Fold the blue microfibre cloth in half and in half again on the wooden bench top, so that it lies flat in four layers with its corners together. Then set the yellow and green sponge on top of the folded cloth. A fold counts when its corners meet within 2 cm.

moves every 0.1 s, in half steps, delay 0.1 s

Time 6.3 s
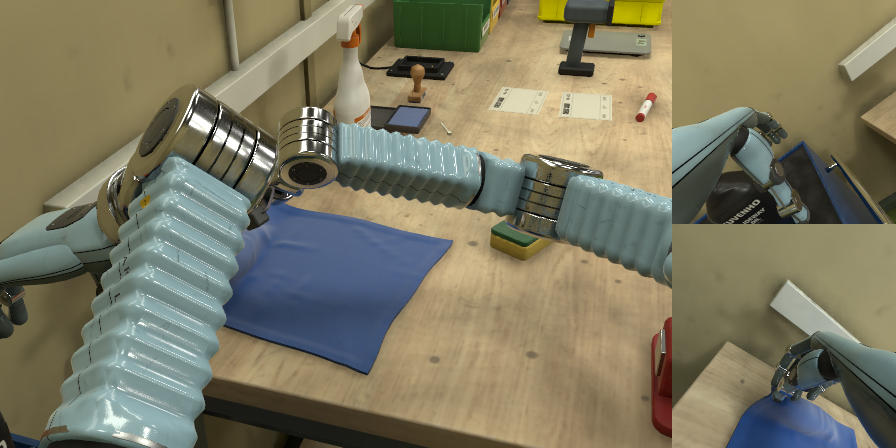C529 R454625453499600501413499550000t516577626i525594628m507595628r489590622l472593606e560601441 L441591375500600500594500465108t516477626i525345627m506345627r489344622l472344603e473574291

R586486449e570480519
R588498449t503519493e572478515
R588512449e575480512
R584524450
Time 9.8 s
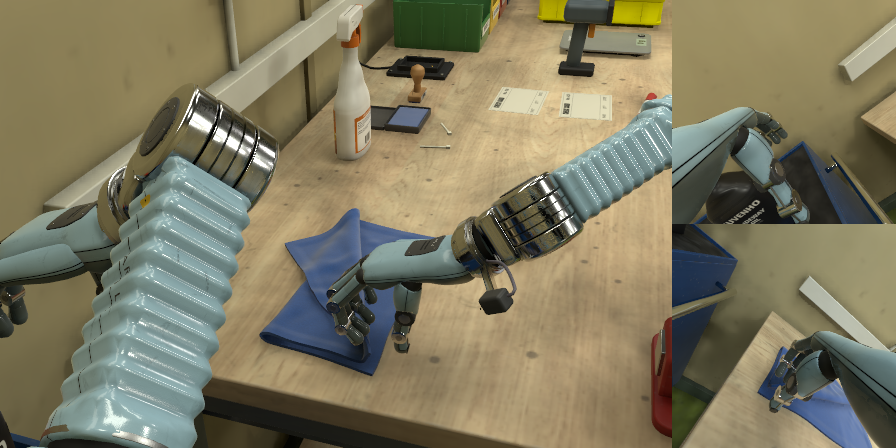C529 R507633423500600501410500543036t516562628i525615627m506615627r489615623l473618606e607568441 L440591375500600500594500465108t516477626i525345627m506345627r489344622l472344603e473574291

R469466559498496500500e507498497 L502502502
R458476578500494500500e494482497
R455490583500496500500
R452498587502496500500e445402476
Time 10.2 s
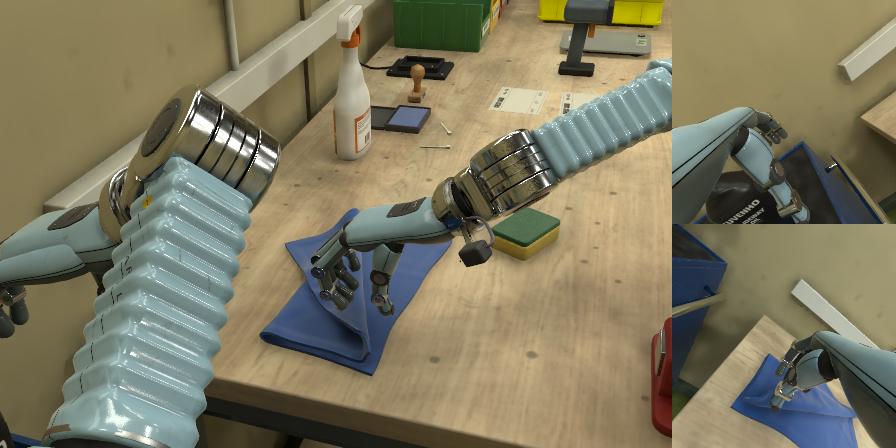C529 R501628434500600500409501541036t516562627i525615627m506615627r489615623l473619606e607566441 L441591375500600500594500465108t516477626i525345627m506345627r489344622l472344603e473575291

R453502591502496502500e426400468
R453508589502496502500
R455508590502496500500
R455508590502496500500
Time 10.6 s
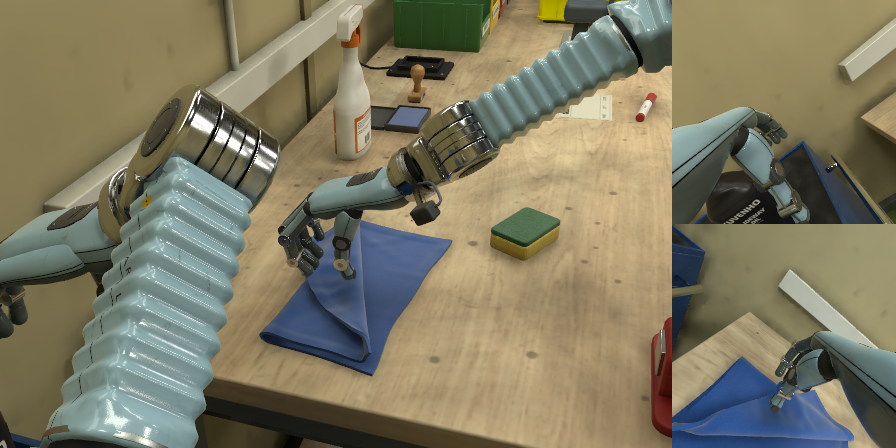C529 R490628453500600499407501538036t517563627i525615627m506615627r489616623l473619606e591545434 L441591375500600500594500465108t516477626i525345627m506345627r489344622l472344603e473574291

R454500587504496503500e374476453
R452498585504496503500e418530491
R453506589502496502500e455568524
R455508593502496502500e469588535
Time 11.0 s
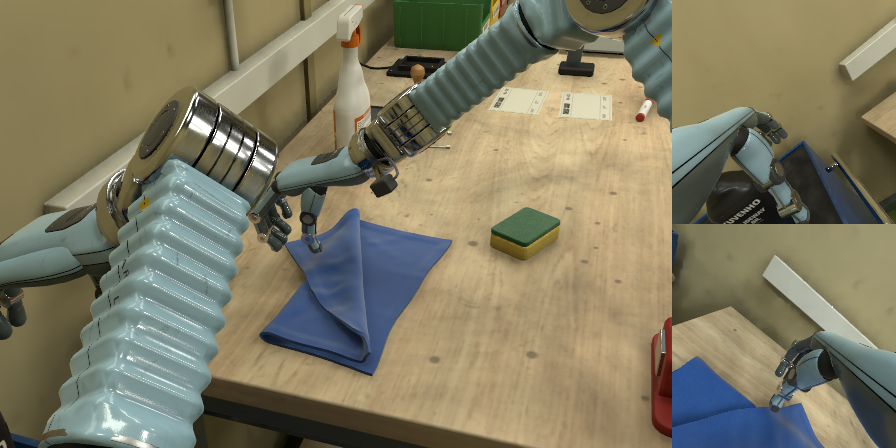C529 R479629471500600500406500533036t517563627i525615627m506615627r489616622l473619606e564541426 L440592374500600500594500466108t516477626i525345627m506345627r489344622l472344603e473575291

R468506578502498500500e481586535 L500498500
R490502545e496548520
Re505510505
L502500498
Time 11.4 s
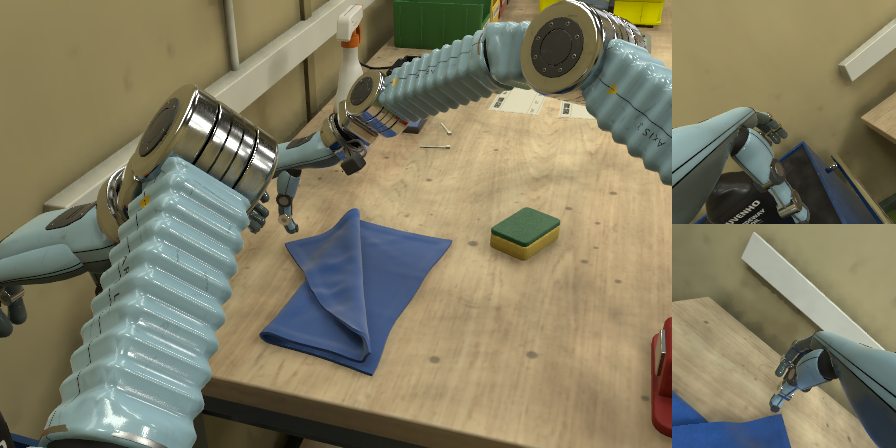C529 R472631487501600499405501530036t517563627i525615627m506615627r489616623l473619606e558557431 L440591375500600500594500465108t516477626i525345627m506345627r489344622l472344603e473574291

R502500502
hold
R502498500
R527494495
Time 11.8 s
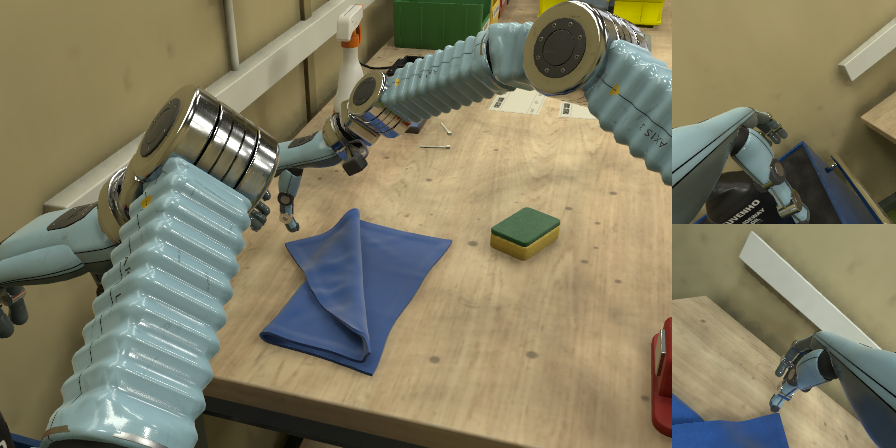C529 R472631487500600500405500531036t517563627i525615627m506615627r489616623l473619606e559557432 L441591375500600500594500465108t516477626i525345627m506345627r489344622l472344603e473575291

R561488489
R582484482
R587486479500498500500
R583488478
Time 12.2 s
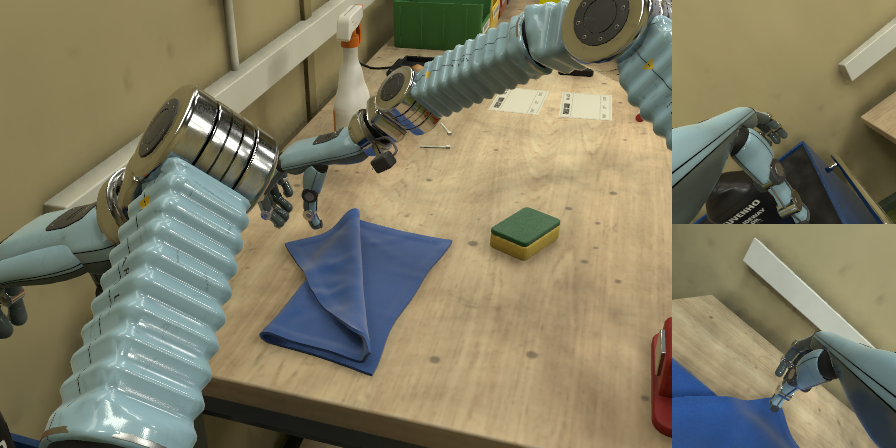C529 R486629484499600501405499531036t517563627i525615627m506615627r489616623l473619606e577548434 L441591375500600500594500465108t516477626i525345627m506345627r489344622l472344603e473575291

R583486480498498498500 L500500498
R583486480498496498500
R581488480
R559492486
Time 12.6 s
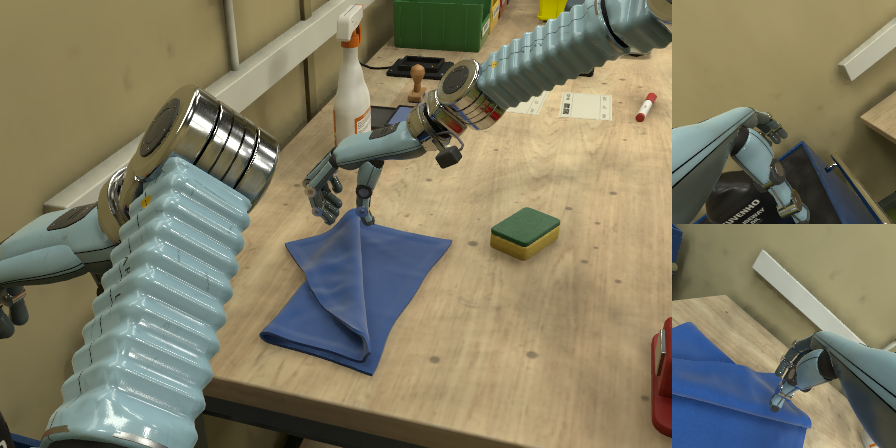C529 R502626480499600501404498529036t517563627i525615627m506615627r489616623l473619606e591544434 L441591375500600500594500465108t516477626i525345627m506345627r489344622l472344603e473575291

R527496495
R508500499
hold
hold
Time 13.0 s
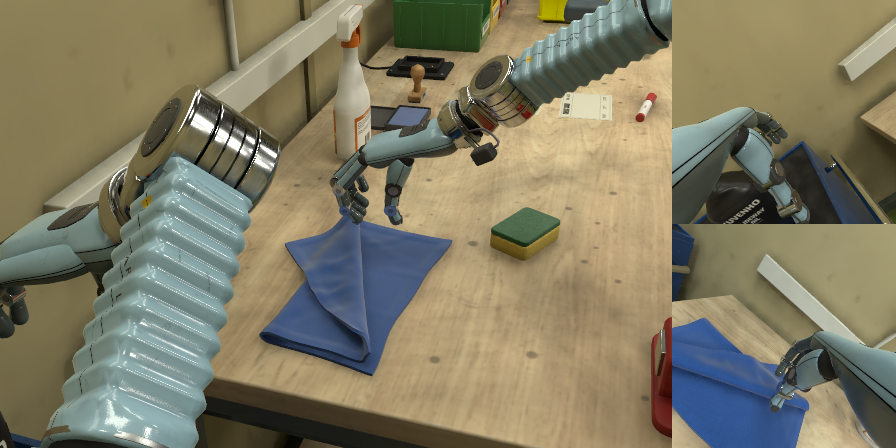C529 R509625479499600501404499529036t517563627i525615627m506615627r489616623l473619606e597542432 L441591375500600500594500465108t516477626i525345627m506345627r489344622l472344603e473575291

hold
hold
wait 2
R502496500
R500494502500498502500
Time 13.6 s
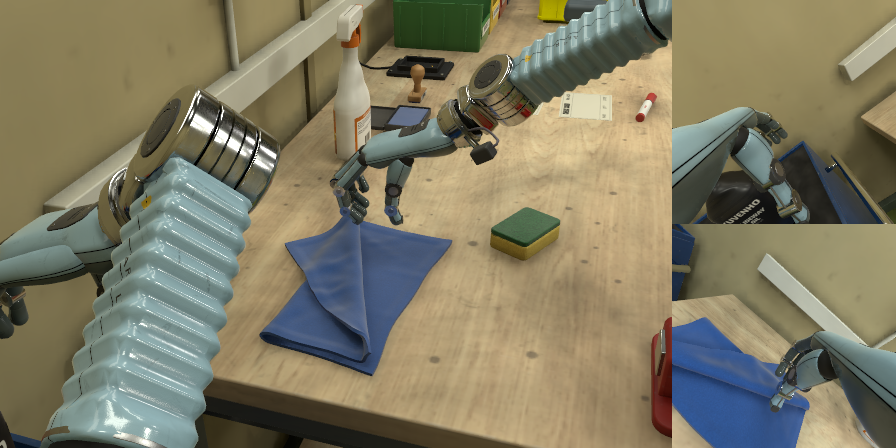C529 R509625479500600500404500529036t517563627i525615627m506615627r489616623l473619606e597542432 L441591375500600500594500465108t516477626i525345627m506345627r489344622l472344603e473575291

R495486505501496504500
R490478512503494509500
R487470518502492513500e523532516
R485466526501490514500e530548524
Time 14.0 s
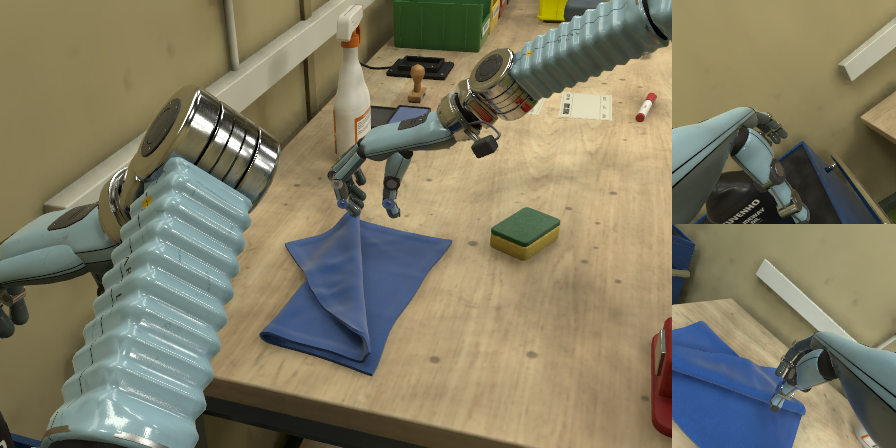C529 R507621481495600502403495525036t517563627i525615627m506615627r489616623l473619606e600545434 L441591375500600500594500465108t516477626i525345627m506345627r489344622l472344603e473575291

R484468530503488515500e526558527
R482474533504488513500e517570529
R479486535504490509500e506580532
R475500536503492507500e493582529
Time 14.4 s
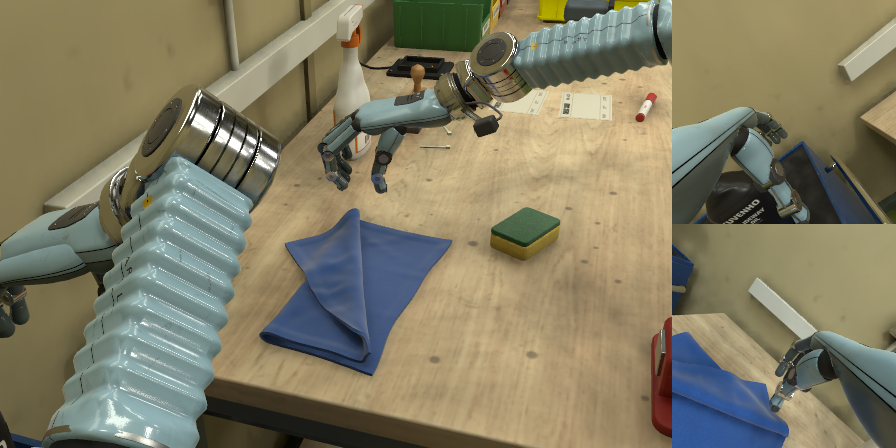C529 R504615487486599503403485517036t517563627i525615627m506615627r489616622l473619606e604556438 L441591375500600500594500465108t516477626i525345627m506345627r489344622l472344603e473575291

R468512533502494502500e475586528
R459524527500496498500e457584525
R453532524499500494500e444574520
R449536515500502490500e435562513
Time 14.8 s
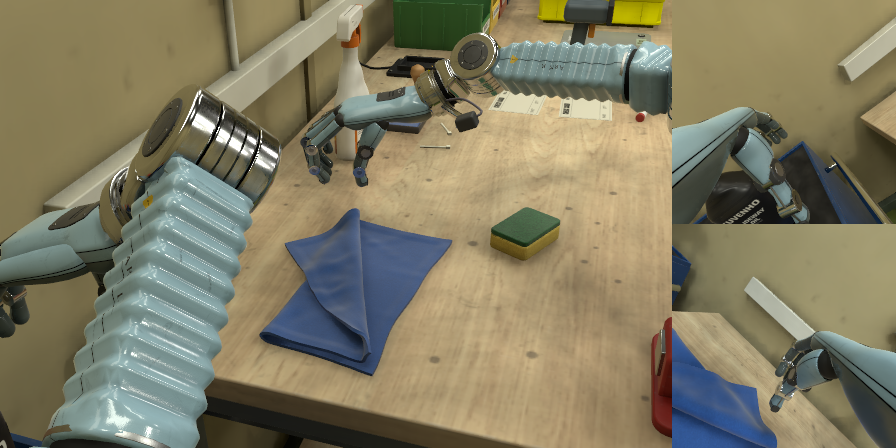C529 R495619495485599502402485512036t517563627i525615627m506615627r489616623l473619606e595579446 L441591375500600500594500465108t516477626i525345627m506345627r489344622l472344603e473575291

R446532507500502488500e432546506
R445530500500502488500e429540501
R450524497500504488500e438526497
R460516495500504490500e450514495
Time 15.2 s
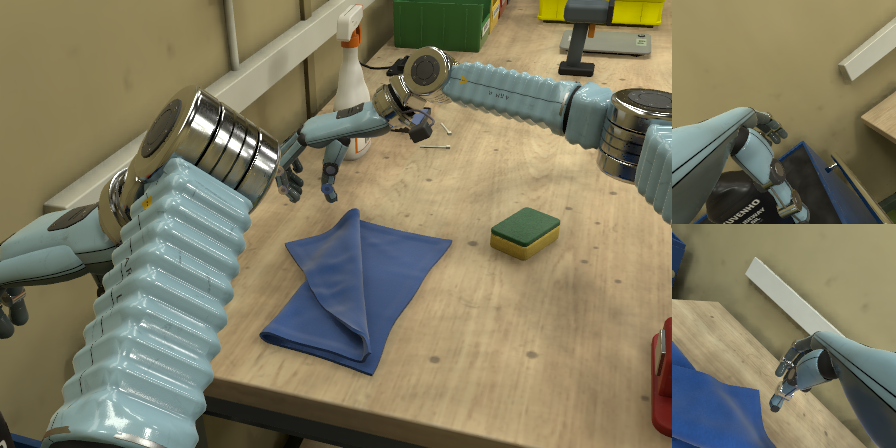C529 R485626496493600500401493513036t517563627i525615627m506615627r489616623l473619606e582587447 L441591375500600500594500465108t516477626i525345627m506345627r489344622l472344603e473575291

R470510495501502492500e460514495
R482506497501502494500e476506496 L500498498
R494502497
hold
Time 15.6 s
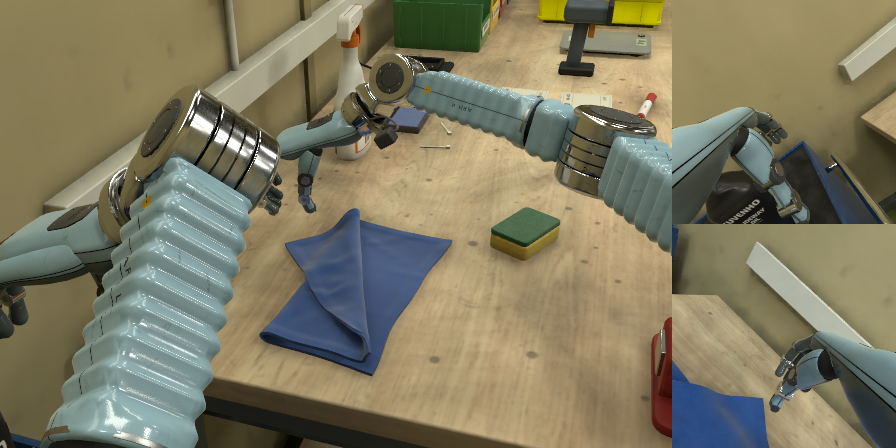C529 R478629495500600499401500515036t517563627i525615627m506615627r489616623l473619606e572590446 L441591375500600500594500465108t516477626i525345627m506345627r489344622l472344603e473575291

hold
hold
hold
R500498500
R500506500
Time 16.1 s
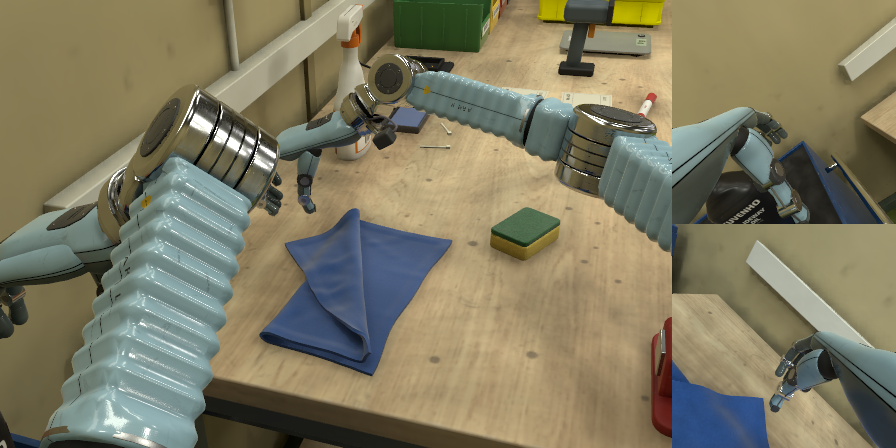C529 R478629495500600500401500515036t517563627i525615627m506615627r489616622l473619606e573590446 L441591375500600500594500465108t516477626i525345627m506345627r489344622l472344603e473575291

R500526498 L500500500
R500544498
R500548498
R500548498
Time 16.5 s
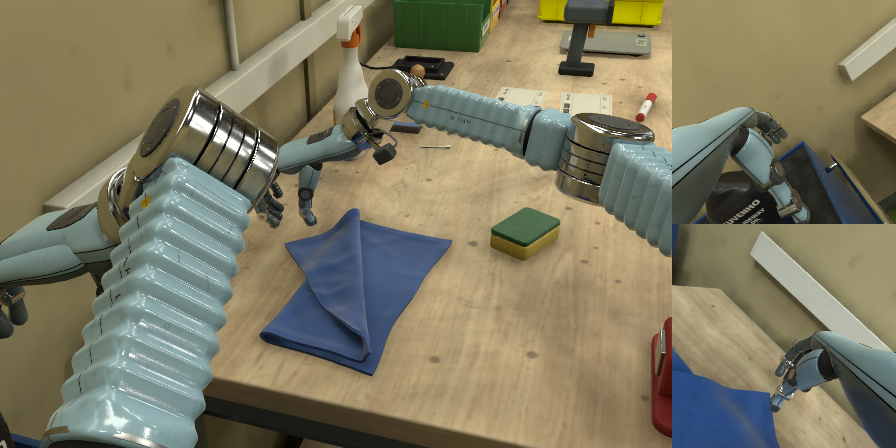C529 R478636495500600500401500515036t517563627i525615627m506615627r489616623l473619606e573592445 L441591375500600500594500465108t516477626i525345627m506345627r489344622l472344603e473575291

R500546498
R502540498t500501500i500499500r500497500l500496500
R504520499t500505500i500496500m500498500
R508506499t500505499i500495500m500495500r500495500l500495500
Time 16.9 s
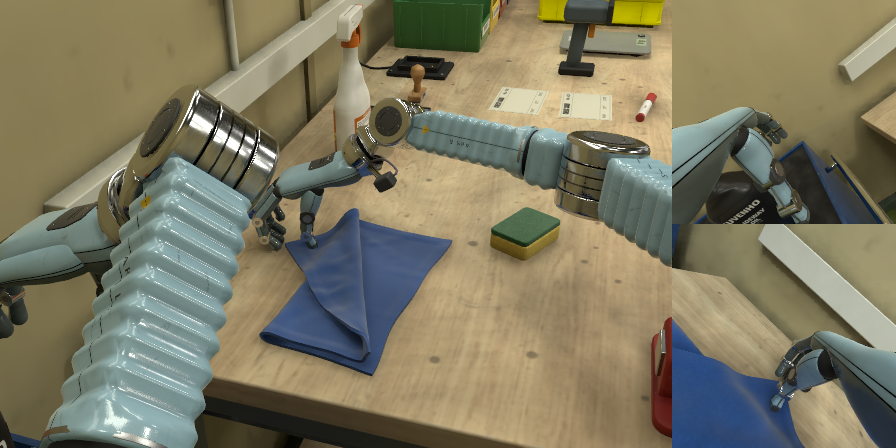C529 R478644495500600500401500515036t517563627i525615627m506615627r489614623l472617606e572597445 L441591375500600500594500465108t516477626i525345627m506345627r489344622l472344603e473575291

R508506499i500495500r500495500l500496500
R508506499t500504502i500495500m500495500r500495500l500495500
R511506498t499505500i500495500m500495500r500495500l500495500
R511506498t499506499i500495500m500495500r500495500l500495500
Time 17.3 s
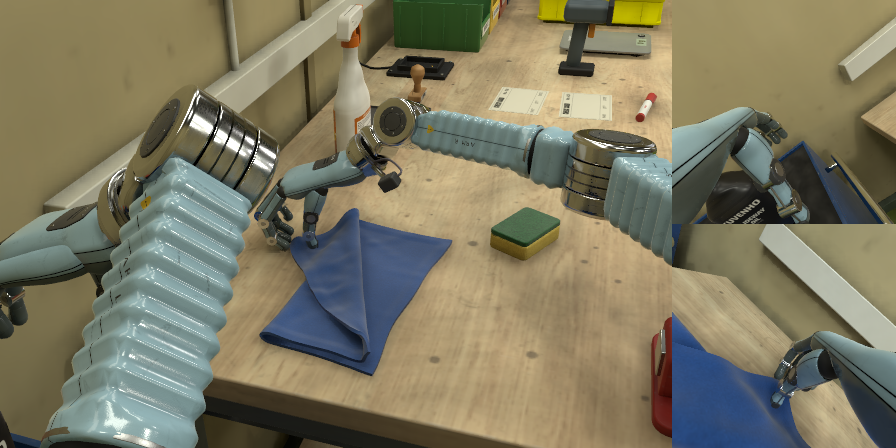C529 R480644495500600500401500515024t517569628i525608627m506609628r489608623l472611606e574597445 L441591375500600500594500465108t516477626i525345627m506345627r489344622l472344603e473575291

R508510499t499500500i500495500m500495500r500495500l500495500
R508506499t500498501i500495500m500495500r500495500l500495500
R511506498i500495500m500495500r500495500l500495500
R511508498i500495500m500495500r500495500l500495500
